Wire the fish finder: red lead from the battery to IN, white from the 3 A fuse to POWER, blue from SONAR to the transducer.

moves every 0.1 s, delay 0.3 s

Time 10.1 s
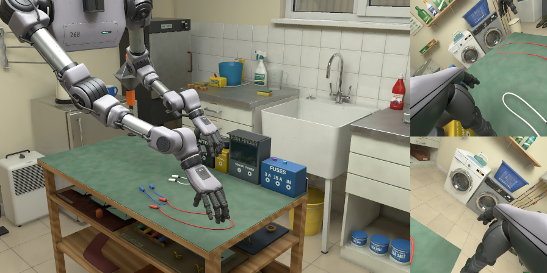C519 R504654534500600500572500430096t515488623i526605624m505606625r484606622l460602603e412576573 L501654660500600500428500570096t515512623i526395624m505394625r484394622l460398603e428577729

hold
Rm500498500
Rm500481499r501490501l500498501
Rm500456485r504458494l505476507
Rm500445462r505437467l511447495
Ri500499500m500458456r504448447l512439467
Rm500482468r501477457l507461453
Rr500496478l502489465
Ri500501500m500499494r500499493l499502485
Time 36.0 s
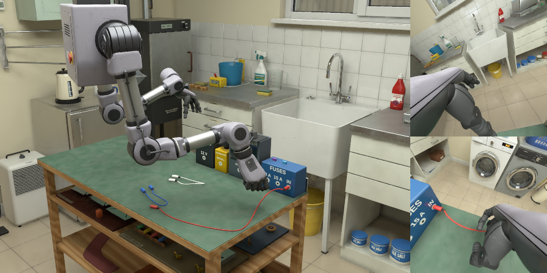C519 R539667601498590544565534432014t516526608i523567610m505543574r489540566l473538560e443623577 L486640754515599493448502415096t515512623i526395624m505394625r484394622l460398603e401622696

R435502485500481491500
R437502483501481491500
R439503483502481492500
R442504484502481492500
R448506487502483493500
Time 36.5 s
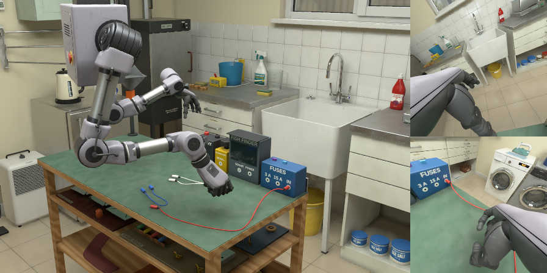C519 R508668594497591541587522456014t516526608i523567610m505543574r489540566l473538560e412618565 L486640754515599493448502415096t515512623i526395624m505394625r484394622l460398603e401622696

R453509489503486494500
R465510493503490495500
R476509496502493497500
R486506498501495499500
R493503498
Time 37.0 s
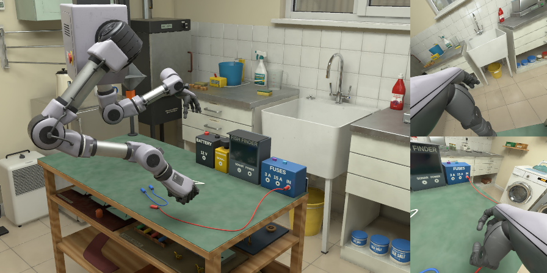C519 R479671587496590543598511486014t516526608i523567610m505543574r489540566l473538560e385597549 L486640754515599493448502415096t515512623i526395624m505394625r484394622l460398603e401622696

hold
hold
hold
B499500503
B495498510
B490495520
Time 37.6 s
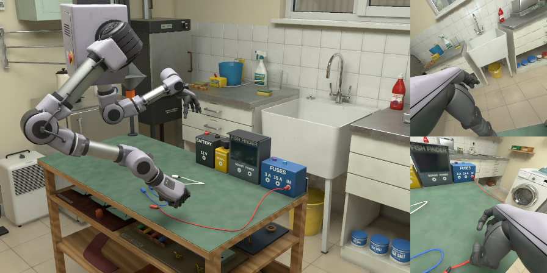C519 R474674586496590544599509492014t516526608i523567610m505543574r489540566l473538560e382592546 L486640754516599493448502415096t515512623i526395624m505394625r484394622l460398603e401622696

B486493530
B481491541
B476489550
B473487557
B470485564
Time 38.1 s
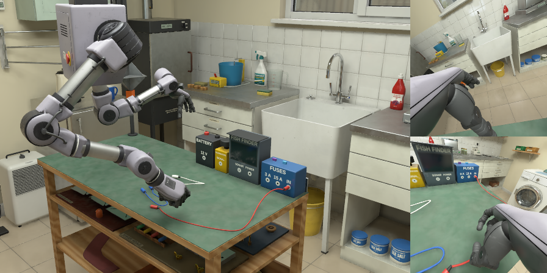C519 R473674587492590544600509499014t516526608i523567610m505543574r489540566l473538560e385593539 L474640756516599494454502411096t515512623i526395624m505394625r484394622l460398603e391622690

B468484570
B465482576
B464481579
B463481579
B464481578
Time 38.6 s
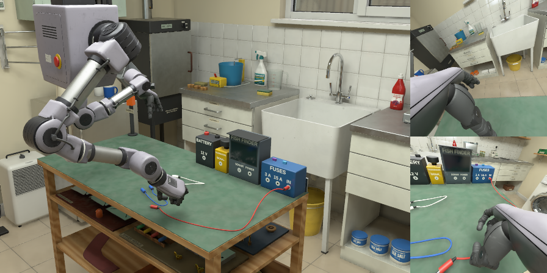C519 R471674590484590541598509520014t516526608i523567610m505543574r489540566l473538560e393593526 L436640755517598497474502404096t515512623i526395624m505394625r484394622l460398603e371622675

B464481578
B466483573
B468484570
B471485563
B474487557
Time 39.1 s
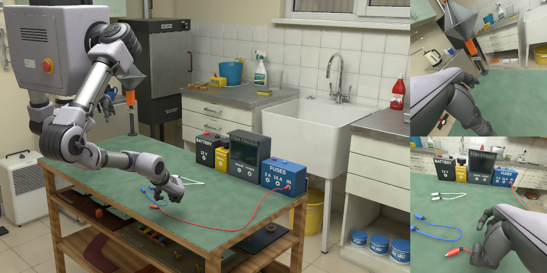C519 R466674592471590533586509550014t516526608i523567610m505543574r489540566l473538560e416593505 L380640737517598503506502400096t515512623i526395624m505394625r484394622l460398603e342622637

B477489550
B481491540
B485493531
B491496520
B496498509
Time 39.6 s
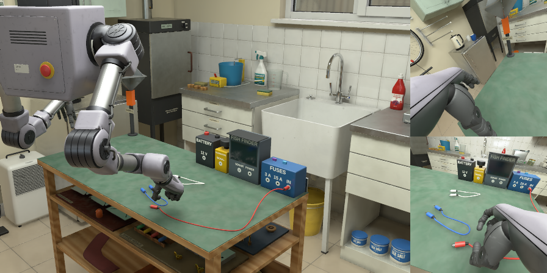C519 R463674593465590527574509567014t516526608i523567610m505543574r489540566l473538560e430593499 L349640717516598506527502404096t515512623i526395624m505394625r484394622l460398603e334622615

hold
hold
hold
hold
hold
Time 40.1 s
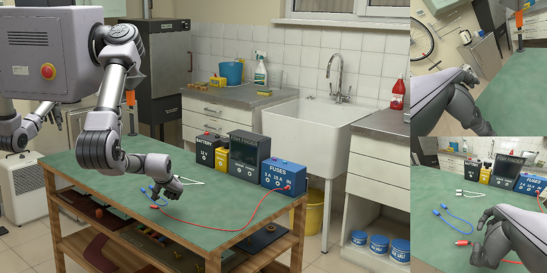C519 R462674593463590524569509572014t516526608i523567610m505543574r489540566l473538560e435593497 L340640709516598508533502406096t515512623i526395624m505394625r484394622l460398603e332622607

R497506503500498500500
R494511506500496500500
R491514508500494500500
R489516507500493500500
R490518508500494500500
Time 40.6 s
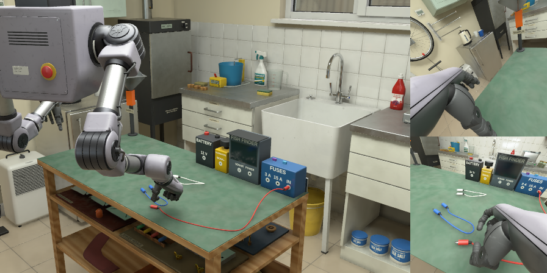C519 R462675594463590524568509573014t516526608i523567610m505543574r489540566l473538560e435593497 L340640709515599507533502406096t515512623i526395624m505394625r484394622l460398603e332622607

R493518508500495500500
R496515505500497500500
R498512503
R499508501
R500505500
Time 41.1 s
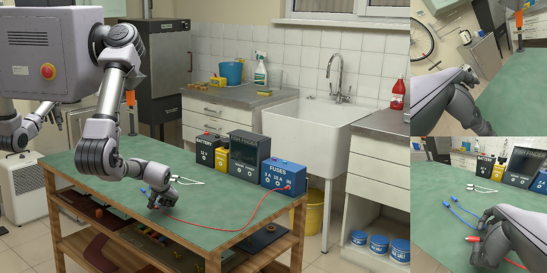C519 R457685598461590520559509580014t516526608i523567610m505543574r489540566l473538560e432600505 L340640709515599508533502406096t515512623i526395624m505394625r484394622l460398603e332622607

hold
hold
Rt500501500i500500501
Rt500504500i500496501
hold
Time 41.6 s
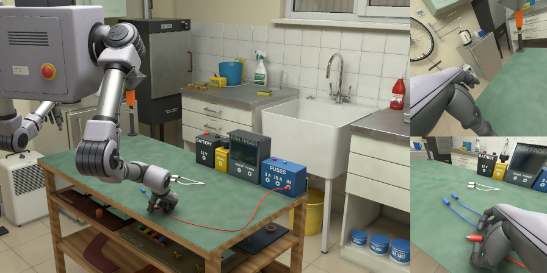C519 R456687599461590520559508580013t516526608i523566609m505543574r489540566l473538560e432601506 L340640709515599507533502406096t515512623i526395624m505394625r484394622l460398603e332622607

Rt500504500i500496501
Ri500495500
Rt500502500i500495500
Rt500502500i500495500
Rt500503500i500495500
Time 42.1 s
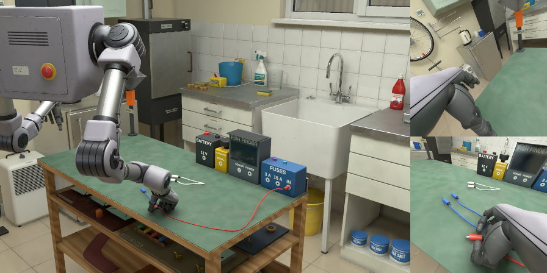C519 R457687599461590520559508580007t516531609i522562610m505543574r489540566l473538560e432601506 L340640709515599507533502406096t515512623i526395624m505394625r484394622l460398603e332622607

Rt500503500i500495500
Rt500499500i500497500
Rt500505498i499494497m500500499r500500499l500500499
Rt501510495i499490494m500500497r500500497l500500497
Rt502515493i499487491
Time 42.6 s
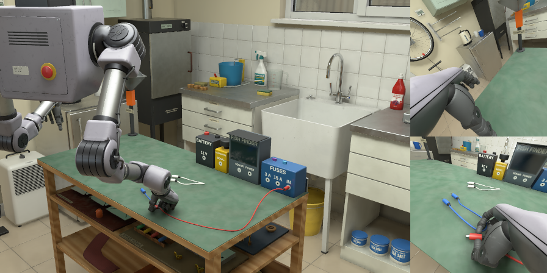C519 R457687599461590520559508580002t516533609i522557610m505543574r489540566l473538560e432601506 L340640709515599507533502406096t515512623i526395624m505394625r484394622l460398603e332622607

Rm500500497r500500497
Ri499488493m500500497r500500497l500500498
Rm500500497l500500498
Rm500500497r500500497l500500498
R500499499m500500497r500501497l500500498
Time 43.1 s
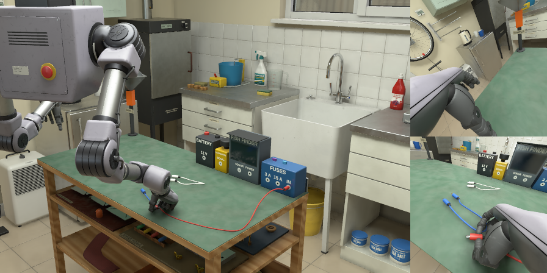C519 R456687599461590520559509580000t515534608i522555609m505544570r489540562l473538556e432601506 L340640709515599507533502406096t515512623i526395624m505394625r484394622l460398603e332622607

R500493499499500500500
R501485501497501501500t502512495i499489494m500500497r500501498l500501498
R501474504495503503500t502508497i499493496m500500497r500501498l500501498
R503466508494505504500t502506497i499494497
R508467520491510507500t503507497m500501498r500501499l500501499
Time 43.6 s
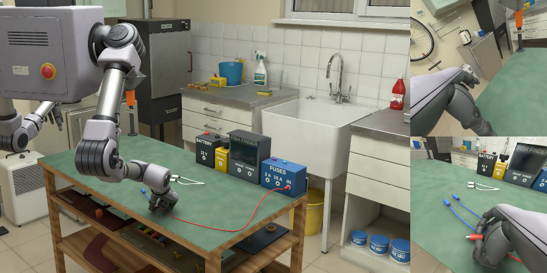C519 R456684598460590518560511579000t514534608i522555609m505544566r488541558l473538553e432601505 L340640709515599507533502406096t515512623i526395624m505394625r484394622l460398603e332622607

R513469534489515511500t503508497i500492496r500501499l500501499
R516469545489518514500t503510496i499491495
R517470546489519514500t502512495i499490494l500501499
R516473545490520514500t503513494i499489493
R514477544491522513500t503514493i499487492
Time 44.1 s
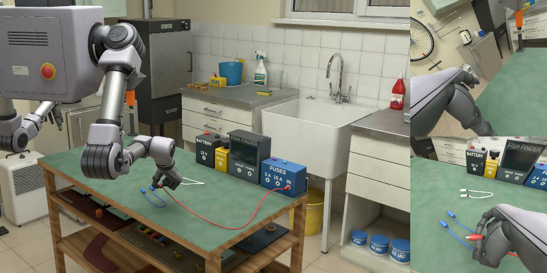C519 R460668609451586513570530564001t514534608i522555609m505545563r488543556l472540551e434605510 L340640709515599508533502406096t515512623i526395624m505394625r484394622l460398603e332622607

R513486541493523510500
R512494540495524508500
R511499538496525507500
R510501538497526506500
R510501538498526506500
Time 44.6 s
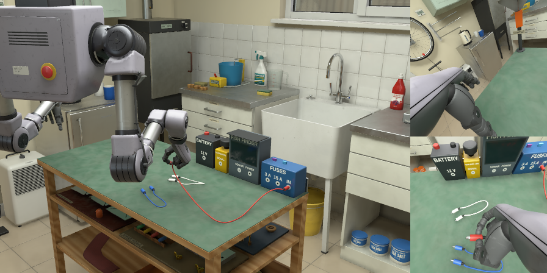C519 R468657633439575524579556526000t513534608i522554609m505545563r488543556l472540551e446619536 L340640709515599508533502406096t515512623i526395624m505394625r484394622l460398603e332622607

R510501540498527506500
R511503539498526505500
R510505539499526505500
R508509536499526503500
R508514533498527501500
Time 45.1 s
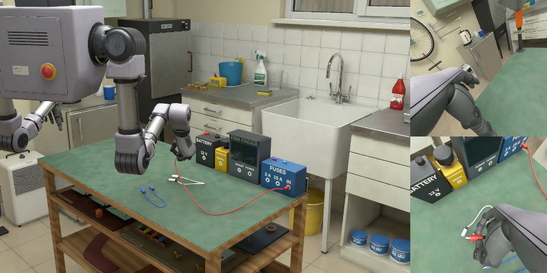C519 R474657655448570549573566484000t513534608i522554609m505545563r488543556l472540551e444623560 L340640709515599508533502406096t515512623i526395624m505394625r484394622l460398603e332622607

R508518532497527501500
R509521531497527501500
R511523529497525501500
R511524527497522502500
R511524522498517503500
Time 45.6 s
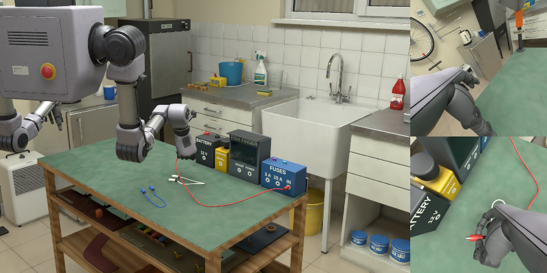C519 R480664675474570567552568449000t513535608i522554609m505545563r488543556l472540551e441621581 L340640709515599508533502406096t515512623i526395624m505394625r484394622l460398603e332622607

R511522516498510503500
R508517509498506503500
R505510504
R501505501500501501500t505511495i499489493
Rt505507497i500493496
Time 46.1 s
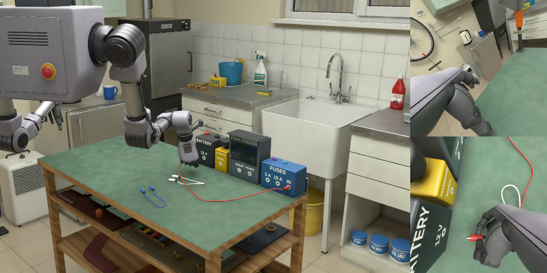C519 R487677688492572569529567432000t513535608i522554609m505545563r488543556l472540551e447615600 L340640709515599508533502406096t515512623i526395624m505394625r484394622l460398603e332622607

Rt504506498i499494497
R500500500
hold
Rt503507497
R500500501i500493496
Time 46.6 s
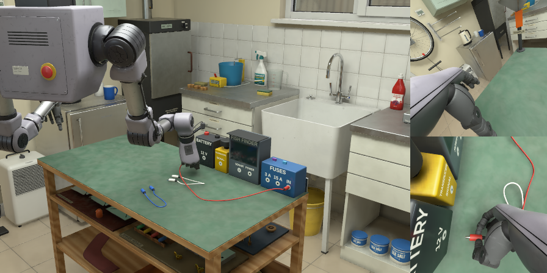C519 R487679688492572569528568432001t514534609i522555610m505545563r488543556l472540551e448614600 L340640709515599507533502406096t515512623i526395624m505394625r484394622l460398603e332622607

R503501504500501501500t503509496i500492495
R507502509499502502500
R511501513498502502500
R513499515498502502500
R511499512499502501500t502511495i499490494
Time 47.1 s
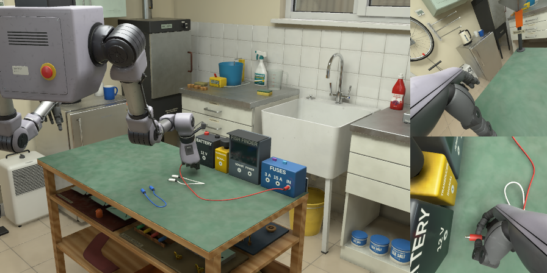C519 R489679690492573568526568431001t514534609i522555610m505545563r488543556l472540551e450613603 L340640709515599507533502406096t515512623i526395624m505394625r484394622l460398603e332622607

R508500508t503513494i499489493
R505500505
R505500504t503511494
R503499502t503508496i499492495
R501498500
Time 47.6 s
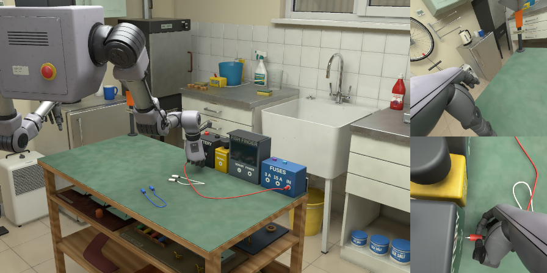C519 R494679695492574567523567429000t514534609i522554610m505545563r488543556l472540551e454608611 L340640709515599507533502406096t515512623i526395624m505394625r484394622l460398603e332622607

R500497499
R501496499
R501499500
R501502502
R501502503499501501500
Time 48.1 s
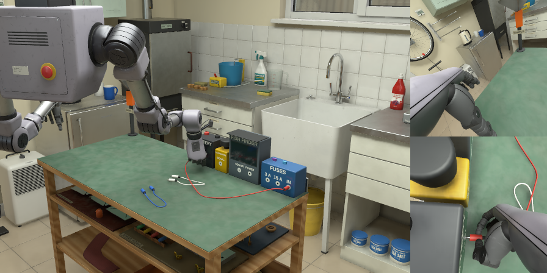C519 R495678696493574567523567429001t514534608i522554610m505545563r488543556l472540551e455607611 L340640709515599507533502406096t515512623i526395624m505394625r484394622l460398603e332622607

R502500502498502502500
R503498502498503502500t503509496i499491494
R504498503498503502500t503511495i499489493
R504498503499502501500t504513494i499488492
Rt505515493i499486491
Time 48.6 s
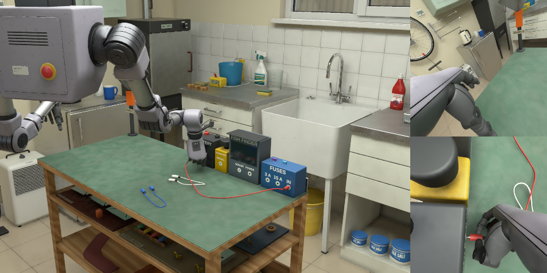C519 R495679696492575566520566428001t514534608i522555610m505545563r488543556l472540551e456606613 L340640709515599507533502406096t515512623i526395624m505394625r484394622l460398603e332622607

Rt505516492i499485490
Rt506518491i499483488
R502499502500501500500
R503498503499502501500
R505498505498503502500
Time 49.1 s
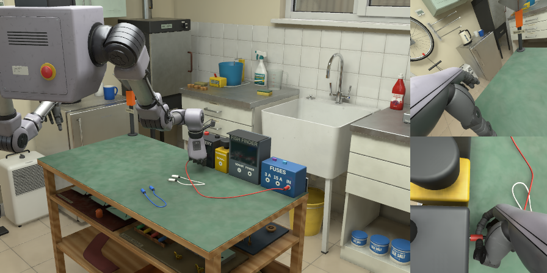C519 R496679697493576565518565426000t513535608i522554610m505545563r488543556l472540551e457604615 L340640709515599507533502406096t515512623i526395624m505394625r484394622l460398603e332622607

R506497506
R507496506
R507495507
R508495509
R508495510
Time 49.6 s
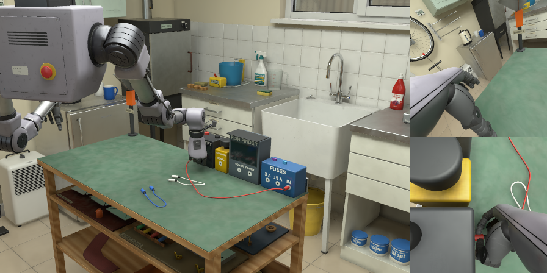C519 R496679697493577563514564424000t511536608i522555610m505545563r488543556l472540551e458601618 L340640709515599507533502406096t515512623i526395624m505394625r484394622l460398603e332622607

R507495509
R507495508
hold
R504497505
R501499501501500499500
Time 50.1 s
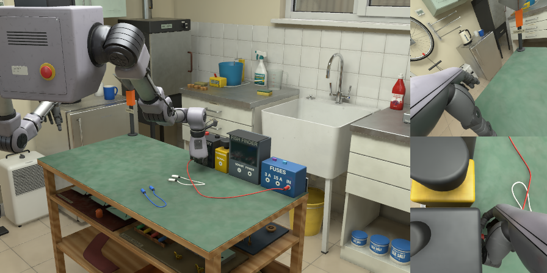C519 R497679698493577563514563424000t511536607i522555609m505545563r488543556l472540551e459599621 L340640709515599507533502406096t515512623i526395624m505394625r484394622l460398603e332622607

R499500499
R498501497
R498501497t509515492
Rt508512494i499487491
Rt508514492i499485489
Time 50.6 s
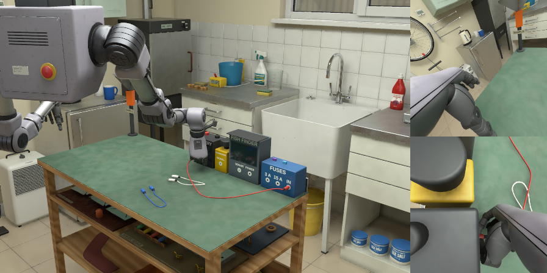C519 R497679698494577564514564424000t511536608i522554610m505545563r488543556l472540551e459601619 L340640709515599507533502406096t515512623i526395624m505394625r484394622l460398603e332622607

Rt508517491i499484488
Rt507516492i499485490
Rt503507497i500493496
R500501499t500499500i500500501
R500500499i500501500
Rt500499500
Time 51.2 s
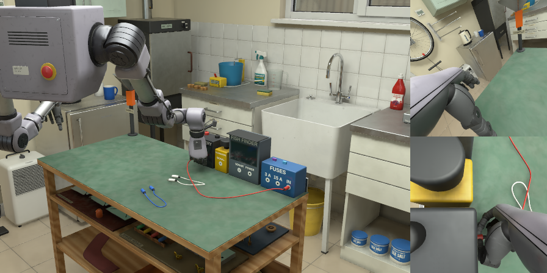C519 R497679698494577564514564425000t513535608i521554610m505545563r488543556l472540551e458601618 L340640709515599507533502406096t515512623i526395624m505394625r484394622l460398603e332622607

R500498498i500501499
R500495496t501498500i500502500
R499489492499498500500t502494499i501508499m500499502r500499502l500499502
R497483488499495499500t502492500i501511500m500499506r500499505l500499504
R493480484498489497500t502495500i501508500m500498507r500499506l500499504
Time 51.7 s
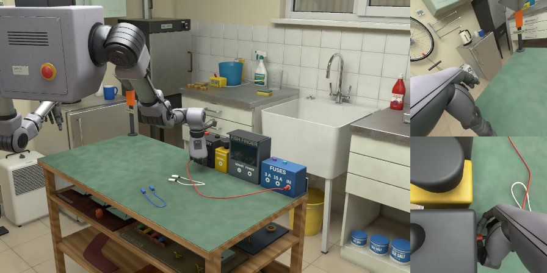C519 R497678697494577564514564424003t512533609i522556610m505545563r488543556l472540551e458603617 L340640709515599507533502406096t515512623i526395624m505394625r484394622l460398603e332622607

R488481482496483496500m500499507r500499505l500499505
R487485484496478495500m500500505r500499505l500499504
R489491486496475493500t501501500m500501504r500499504l500499504
R491496487496474492500
R491499489497475492500
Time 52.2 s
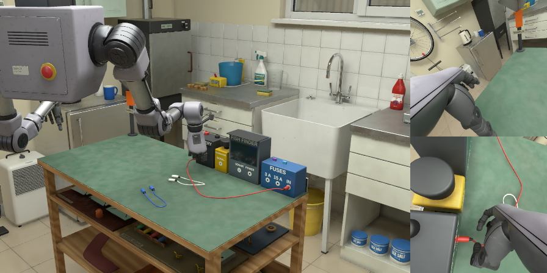C519 R494670690487579559528560425014t514526608i523566610m505543570r488541562l473539555e454609608 L340640709515599507533502406096t515512623i526395624m505394625r484394622l460398603e332622607

R493501490499475492500r500500501
R494503491499474492500
R494504490500474492500
R495504490501475492500
R496505489502475492500
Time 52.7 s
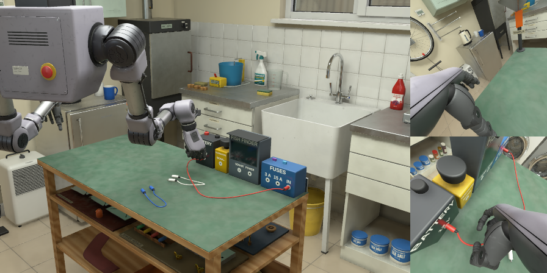C519 R488667682474585545568549446013t515527608i523566610m505543574r489540566l473538559e448614600 L340640709515599507533502406096t515512623i526395624m505394625r484394622l460398603e332622607

R495505490503475492500
R494504491504475493500
R494504492504474493500
R495504491505474493500
R495504491506475494500
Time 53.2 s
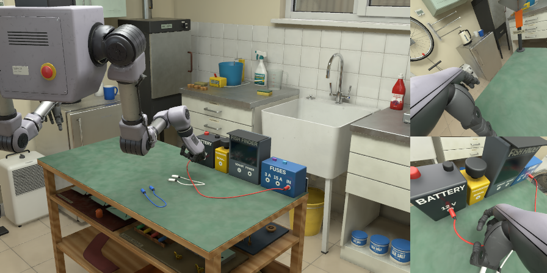C519 R485670676469589532592537487013t515527608i523566610m505543574r489540566l473538559e443619589 L340640709515599507533502406096t515512623i526395624m505394625r484394622l460398603e332622607

R494504491506474495500
R495504491507474495500
R495504491508475496500
R495505491508475497500
R495504492507477498500
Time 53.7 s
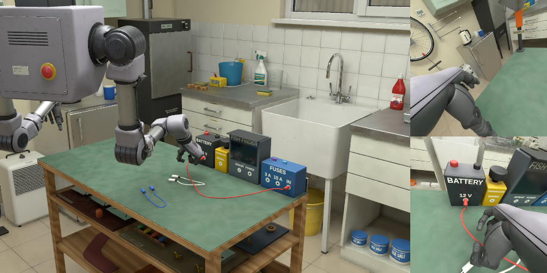C519 R482672671466591524590524536013t515527608i523566610m505543574r489540566l473538559e441622576 L340640709515599507533502406096t515512623i526395624m505394625r484394622l460398603e332622607

R495503493506479499500
R496503495505483500500
R498502497504488500500
R499501498502493500500
R499500498501497500500
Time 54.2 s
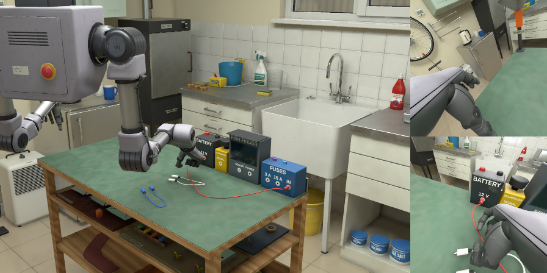C519 R479674667462590519566512574013t515527608i523566610m505543574r489540566l473538559e447623565 L340640709515599507533502406096t515512623i526395624m505394625r484394622l460398603e332622607

R500500499
R500501500500499501500
hold
R501500500500500500500
R500500500
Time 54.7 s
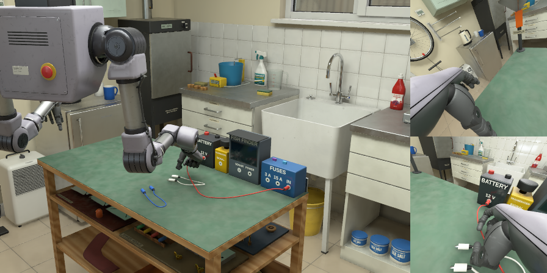C519 R478675665460590518556508582013t515527608i523566610m505543574r489540566l473538559e450623562 L340640709515599507533502406096t515512623i526395624m505394625r484394622l460398603e332622607

R497503501499499500500
R493508503498498501500
R490513504497497501500
R489517503496496501500
R491516503497496500500
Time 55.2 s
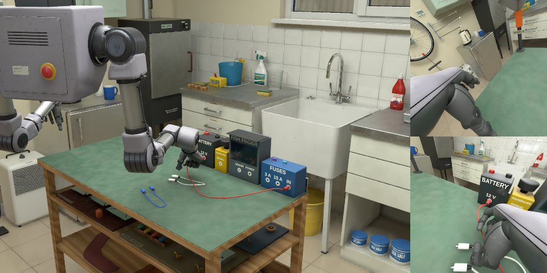C519 R477676666459590516555510583013t515527608i523566610m505543574r489540566l473538559e450623564 L340640709515599507533502406096t515512623i526395624m505394625r484394622l460398603e332622607

R495513502498498500500
R497510501499499500500
R499507501
R500506502
R501505503
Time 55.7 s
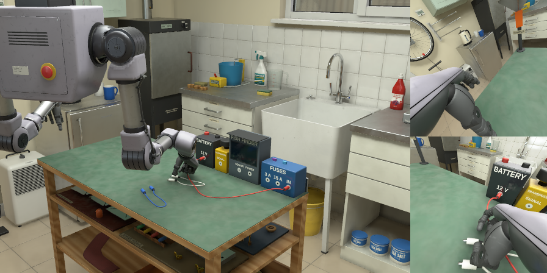C519 R473684667457590509550515585013t515527608i523566610m505544574r489540566l473538559e448623569 L340640709515599507533502406096t515512623i526395624m505394625r484394622l460398603e332622607

R501505504
R501504504
R501502503
hold
hold
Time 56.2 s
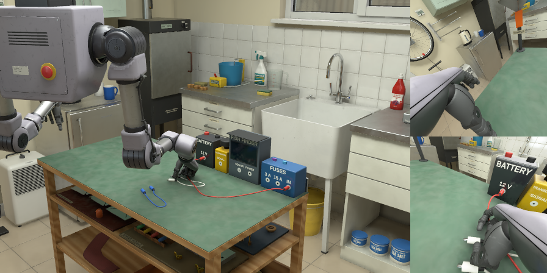C519 R473687668457590509549515586013t515527608i523566610m505544574r489540566l473538559e449623570 L340640709515599507533502406096t515512623i526395624m505394625r484394622l460398603e332622607

Rt500502500i500498500
Rt500504500i499495500
Rt500504500
Rt500504500i500495500
Ri500495500
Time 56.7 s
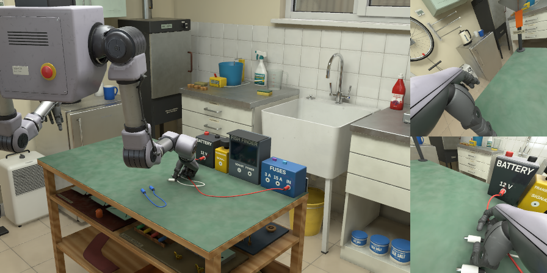C519 R473687669457590509550515586012t515528608i523565609m505544574r489540566l473538559e449623571 L340640709515599507533502406096t515512623i526395624m505394625r484394622l460398603e332622607

Rt500502500i500495500
Rt500503500i500495500
Rt500499500i500498500
Rt501504498i500496498r500500499
Rt501510496i499491495m500500497r500500497l500500498
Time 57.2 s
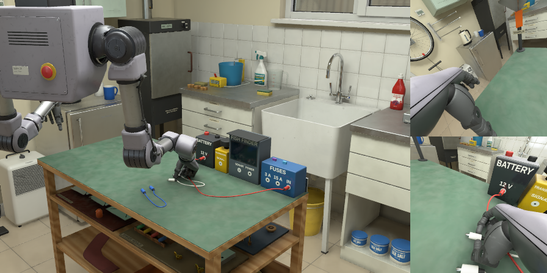C519 R473687669457590509550515586003t515532609i522557610m505544574r489540566l473538559e449623571 L340640709515599507533502406096t515512623i526395624m505394625r484394622l460398603e332622607

Rt502515493i499487492
Rm500500497r500500497l500500497
Rm500500497r500500497
Rm500500497l500500498
Rm500500497r500500497l500500498
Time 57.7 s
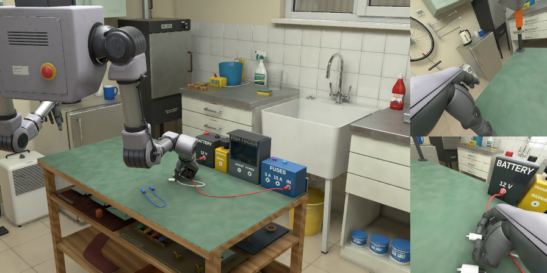C519 R473687669457590509550515586000t514534608i522555609m505544571r489540563l473538557e449623571 L340640709515599507533502406096t515512623i526395624m505394625r484394622l460398603e332622607

Ri499487493m500500497r500501497l500500498
hold
R500498500t503514494i499487492m500500497r500501497l500501498
R499491500500502500500
R500483500499505500500
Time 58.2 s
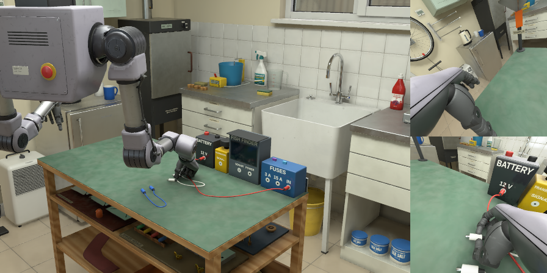C519 R473687669457590509550515586000t514534608i522555609m505544567r489541559l473538554e449623571 L340640709515599507533502406096t515512623i526395624m505394625r484394622l460398603e332622607

R503477497498508501500m500501498r500501499l500501498
R510474493498513501500
R520482486497519501500
R527491481496523502500
R532495477496526503500
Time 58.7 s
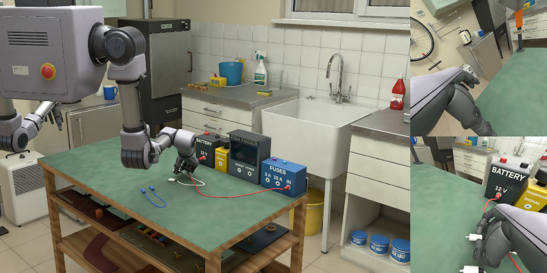C519 R473681669458590511555516582000t513534608i522554610m505544564r488542556l472539552e447623569 L340640709515599507533502406096t515512623i526395624m505394625r484394622l460398603e332622607

R537497475496528503500
R538499474496528503500
R537499475496527504500
R537498475497528504500
R537497475497528504500
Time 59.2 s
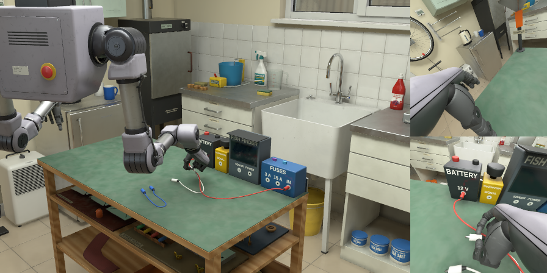C519 R491675657462589525586524544000t513534608i522554610m505545563r488543556l472540551e454623558 L340640709515599507533502406096t515512623i526395624m505394625r484394622l460398603e332622607

R536497476497528504500
R537496477498528505500
R537498478499527505500
R537499477499528505500
R536499476500528505500
